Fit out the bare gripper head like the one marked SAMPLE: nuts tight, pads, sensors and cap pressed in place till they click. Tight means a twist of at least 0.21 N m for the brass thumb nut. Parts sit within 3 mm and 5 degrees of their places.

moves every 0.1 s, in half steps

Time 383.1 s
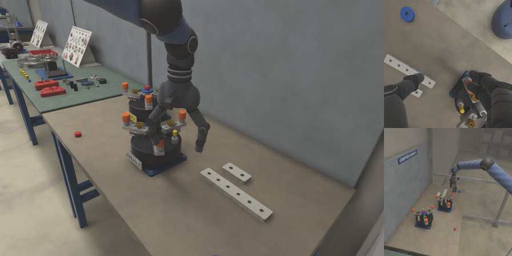C529 R489590386498600499405499531097t500435677i515554678m485554678e379468390

R544522395t500509500i500488493m500488493
R542524397t500509500i500488488m500488488
R544528395t500509500i500494493m500494493
R542534397t500510499i500496493m500496493
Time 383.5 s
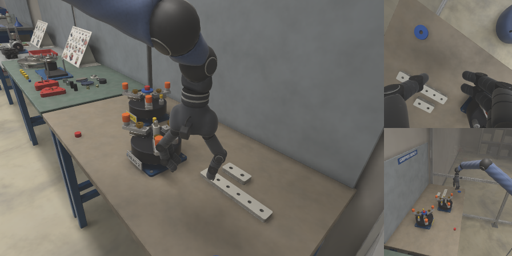C529 R499596364499600499405499530071t500446677i515539668m485539668e389474378

R542538397500500497500t500512492
R541544401t500512487
R538550402t500507496i500497498m500498498
R538560409t500508502i500493497m500493497
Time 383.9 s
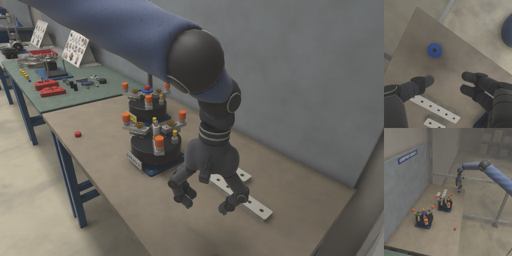C529 R507604346499600499405500530056t500459668i515537665m485537665e400484365

R534568416t500499501i500500499m500500499
R527576431500500497500t500502496i500501500m500501500
R520578449t500504495i500499500m500498500
R510562472t500500495i500502501m500502501
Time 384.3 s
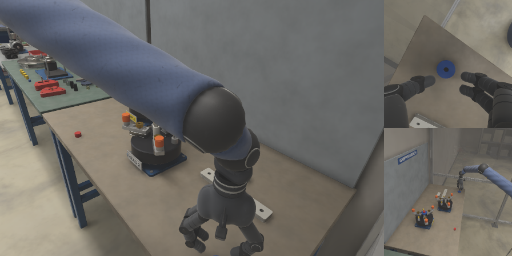C529 R515623328499600499405500530051t500463666i515535664m485536664e409497355

R503544487
R498520496i500503501
hold
R496496499501500498500m500501500
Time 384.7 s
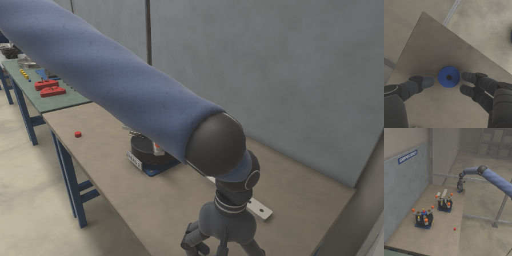C529 R516629327500600499405500530053t500461663i515537665m485537665e410501354

hold
hold
R497508500
R497518500
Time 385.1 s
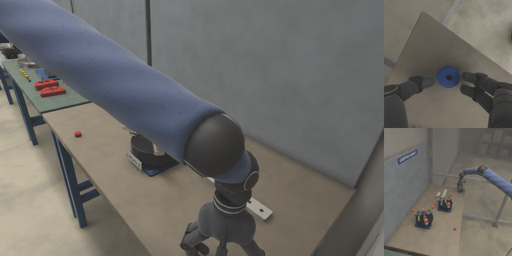C529 R516630327500600500405500530053t500461664i515537665m485537665e410502354

R497522500
R496518502
R496512502
R496506499
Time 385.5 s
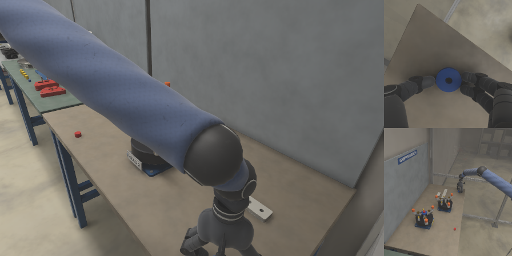C529 R516634327500600499405501530053t500462663i515537665m485537665e411504355

R496504499
hold
Ri500501500
hold
Rt500502498i500496496m500496496
R496506499t500505496i500495496m500495496
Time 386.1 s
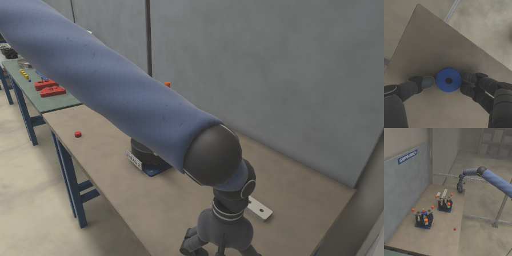C529 R516634327501600499405501530053t500461663i515537664m485537664e411504355

R496508499
Rt500500501i500501500m500496498
R496504499t500500503i500500501m500501500
Rt500502502i500498500m500499500
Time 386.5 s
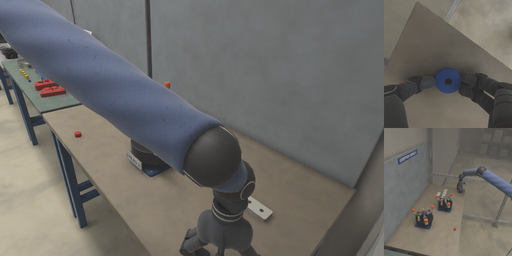C529 R516635327501600499405501530049t500462660i515535661m485533661e411505355

hold
Rt500504499i500497498m500498499
hold
R494504498
R494500498t500504499i500497499m500498499
R494496498
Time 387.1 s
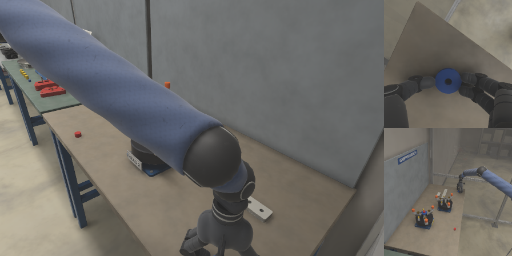C529 R516635327501600499405501530048t500463660i515534660m485533660e411505355

hold
R496494499
R496486499
R496478499
R496470499
